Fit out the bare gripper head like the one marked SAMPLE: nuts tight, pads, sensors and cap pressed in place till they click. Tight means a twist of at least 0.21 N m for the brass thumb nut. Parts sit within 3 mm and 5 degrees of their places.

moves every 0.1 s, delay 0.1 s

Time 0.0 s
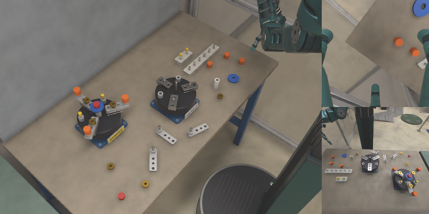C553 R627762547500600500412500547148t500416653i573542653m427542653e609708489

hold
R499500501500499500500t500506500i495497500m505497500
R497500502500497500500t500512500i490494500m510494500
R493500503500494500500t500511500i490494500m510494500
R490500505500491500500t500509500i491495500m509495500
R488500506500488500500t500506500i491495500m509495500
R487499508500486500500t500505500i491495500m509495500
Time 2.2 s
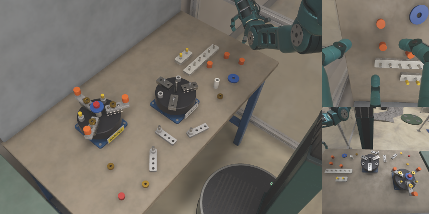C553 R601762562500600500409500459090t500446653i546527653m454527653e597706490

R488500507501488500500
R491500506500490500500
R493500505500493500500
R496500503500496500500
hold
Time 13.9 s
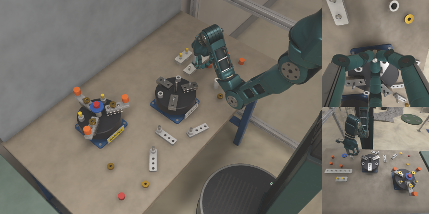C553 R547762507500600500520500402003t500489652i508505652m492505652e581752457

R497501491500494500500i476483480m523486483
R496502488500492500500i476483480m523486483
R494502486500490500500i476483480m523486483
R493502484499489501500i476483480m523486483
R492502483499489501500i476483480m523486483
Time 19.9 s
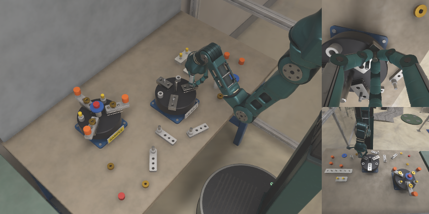C553 R540774493500600500553500415010t500485652i511506652m490506652e588758444

Rt500499500i503501500m497502500
hold
Rt500500501
hold
hold
R500497500t500498500i502501500m498501500
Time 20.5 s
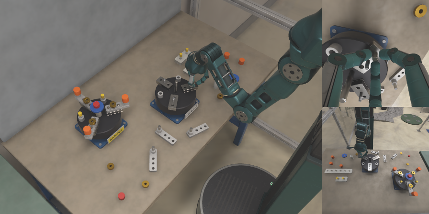C553 R540774493500600500553500415015t500484652i514508652m486508652e588758444

R499493500
R499489500
R500486501
R503483505501501500500
R505482511501503500500
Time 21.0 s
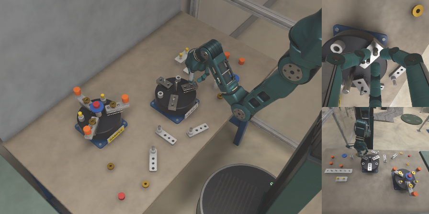C553 R540769493500600500553500415019t500482652i515509652m485509652e586757446

R508491521500507500500
R510500531499510500500
R512507536500512500500
R513507537500512500500
R514507537500511500500
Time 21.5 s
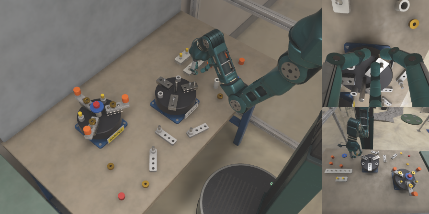C553 R545767507500600500539500408019t500482652i516509652m485509652e584754453

R513506537501511500500
R512508536501511500500
R512508535501511500500
R513508535501511500500
R513507536501511500500
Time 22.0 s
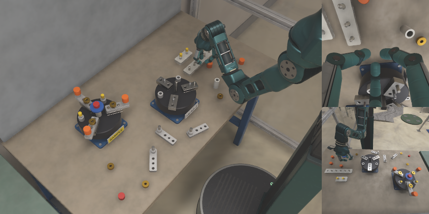C553 R552771526500600500519500402019t500482652i516509652m485509652e585751462

R513507537501512500500
R512508536501512500500
R511508536501511500500
R511508536500510500500
R512508536500509500500
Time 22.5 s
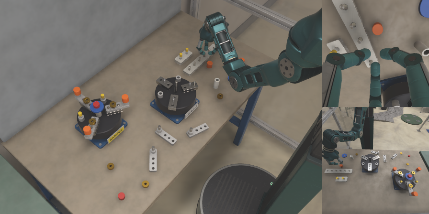C553 R558775546500600500499500400019t500482652i516509652m485509652e585745473

R512510536501509500500
R511512536501508500500
R510513535501506500500
R508513530501504500500
R506514523501503500500
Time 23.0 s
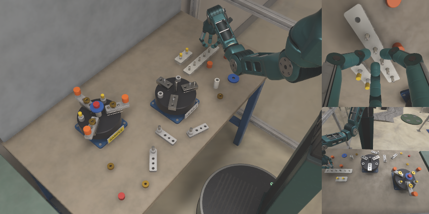C553 R564781565500600499485499401019t500482652i516509652m485509652e585735485

R503515513
R501515504
R500513500
R500509499
R499504500
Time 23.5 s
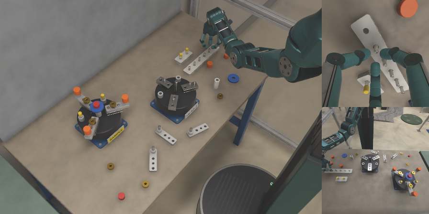C553 R565789569500600500483500401019t500482652i516509652m485509652e585730490

hold
hold
hold
R501503499
R501507498
R501510498
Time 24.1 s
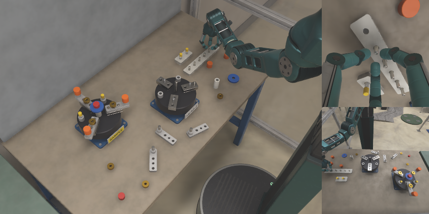C553 R565790569500600500483500401019t500482652i516509652m485509652e585731490

R501511499
R500510500
R500508501
hold
R500501500
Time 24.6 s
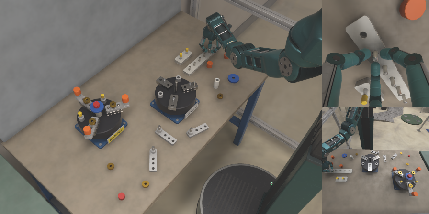C553 R565795569500600500483500401019t500482652i516509652m485509652e585731490

hold
hold
Rt500504500i496498500m503498500
hold
Rt500504500m503498500
Rt500504500i496498500m504498500
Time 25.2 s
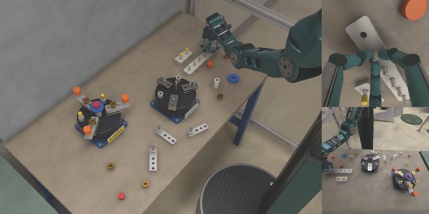C553 R565795569500600500483500401013t500485652i513507652m487508652e585731490

Rt500504500i496498500
Rt500504500i496498500m504498500
Rt500499500i500500499m502499500
Rt500507496i490494494m509495494
Rt500515491i481489487m518489487
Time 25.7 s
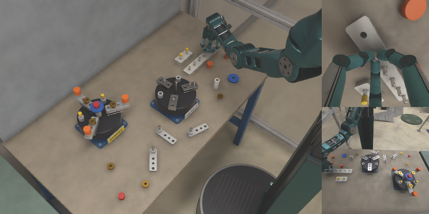C553 R565795569500600500483500401008t500488653i511506653m490506653e585731490

Rt500516491i481489487m518489487
Rt500514492i482490488m516491489
hold
hold
R500497500
R500493500
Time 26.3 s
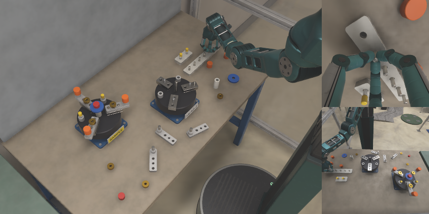C553 R565795569500600500483500401004t500489651i509505651m491505651e585731490

R500488499
R500485499
R499479497
R497476493
R493477484500498500500
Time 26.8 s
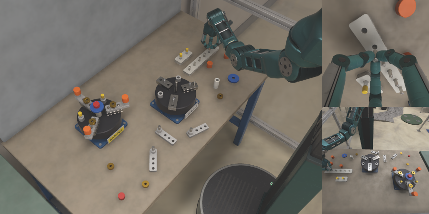C553 R565787568500600501483501401004t500489651i509505651m491505651e585732489

R490480475500496500500t500516492i480488487m518489488
R488483469500496500500t500517490i478487484m521488485
R487486467499496500500t500519489i476485482m523487483
R486487468499496500500t500519488
R486486469499496500500
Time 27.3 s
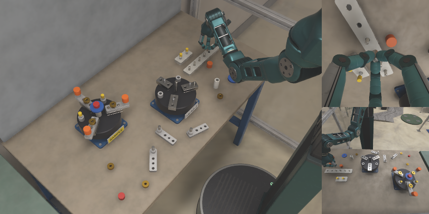C553 R560777554500600501489501401004t500490651i509505651m491505651e584740480

R486486468499495500500
R486487466499495500500
R486488466499496500500
R487488467499496500500
R487487467499495500500
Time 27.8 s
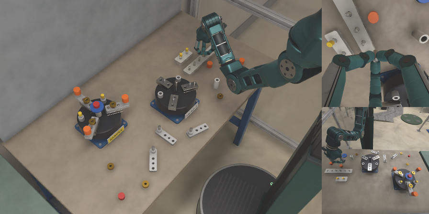C553 R552770537499600501497501400004t500490651i509505651m491505651e582746470

R488486467499495499500
R487487468500496499500
R486488468500496500500
R484491467499496500500
R483494467499496500500
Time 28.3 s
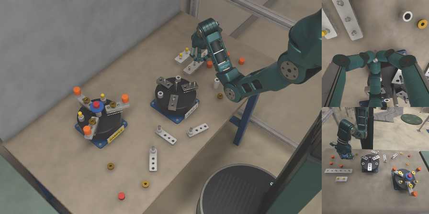C553 R546764519499600501505501400004t500490651i509505651m491505651e579749463

R481497467499496500500t500517490i479487484m520488486
R481500467499496500500t500513493i483489488m515491490
R482501467499496500500i483489489
R483501468500496500500i483489489
R484501470500496500500i483489489
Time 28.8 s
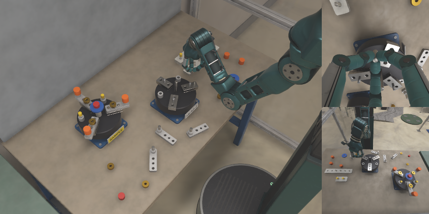C553 R536763502499600501513501401004t500490652i509505652m491505651e576751455

R486501475499497500500i483489488
R489501481499498500500i483489488
R492502486500498500500i483489488
R495502490i483489488
R496501493499499500500i483489488
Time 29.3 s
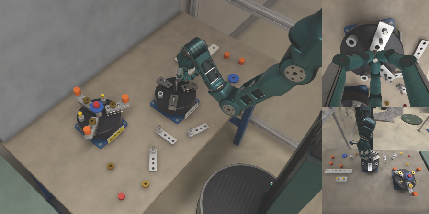C553 R530764491500600501518501402004t500490652i509505652m491505651e574752448

R498500496i483489488
Ri483489488
Ri483489488
R500500500i483488488
Ri483488488
R501502500i483488488
R501504500i483488488
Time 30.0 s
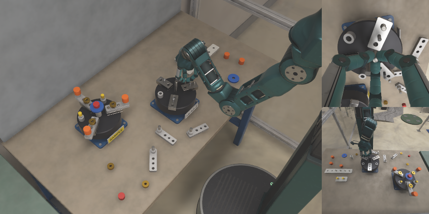C553 R529764489500600500518500402004t500490652i509505652m491505651e573752448

R501506500i483488488
R501506500i483488488
R501506500i483488488
R501506500i483488488
R501506500i483488488
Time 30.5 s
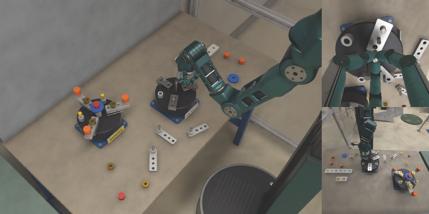C553 R530767489500600500518500402004t500490652i509505652m491505651e575753447

R501505500i483488488
R500505500i483488488
R500505500i483488488
R500505501i483488488
R500504501i483488488
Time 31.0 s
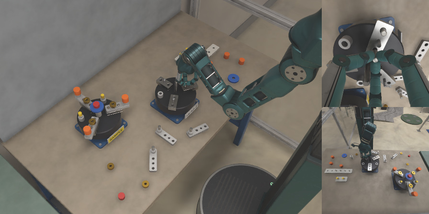C553 R530770489500600500518500402004t500490652i509505652m491505651e577754446

Ri483488488
R500502500i483488488
R500502500i483488488
R500502500i483488488
R500502500i483488488
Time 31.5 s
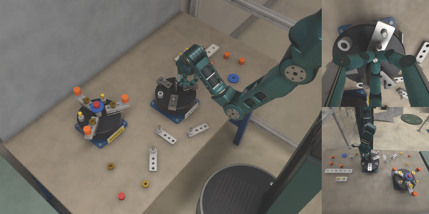C553 R530771490500600500518500402004t500490652i509505652m491505651e578755445

R500502499i483488488
R500502499i483488488
R500502500i483488488
R500503500i483488488
R500503499i483488488
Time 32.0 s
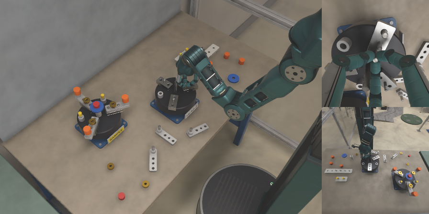C553 R530772489500600500518500402004t500490652i509505652m491505651e578755445

Ri483488488
Ri484488488
R500500500i484488488
Ri484487488m515491491
Ri484487488
